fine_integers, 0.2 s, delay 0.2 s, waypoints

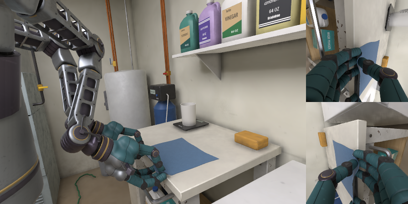R 398 -406 20, 55 -56 -62, -44 44 -79, 0, tips 0 -12 233, 37 2 232, 0 15 237, -37 1 233. L 554 -255 26, 56 -57 -61, 43 -43 80, 0, tips 0 16 232, 37 1 232, 0 -11 236, -37 -1 233. Camera -175 -634 424, 92 35 -18, 34 -94 -9
39783,-40649,2032,-9753,23689,-11566,0,0,-1203,23268,3685,203,23208,0,1455,23662,-3685,121,23274,55386,-25531,2560,20834,8614,4195,0,0,1569,23233,3685,62,23207,0,-1088,23637,-3685,-135,23274

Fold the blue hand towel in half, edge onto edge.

39711,-40672,2024,-9748,23761,-11518,0,0,204,22640,3685,158,23186,0,103,23142,-3685,-79,23184,55553,-25515,2555,20864,8646,4174,0,0,257,22673,3685,28,23214,0,86,23211,-3685,42,23221
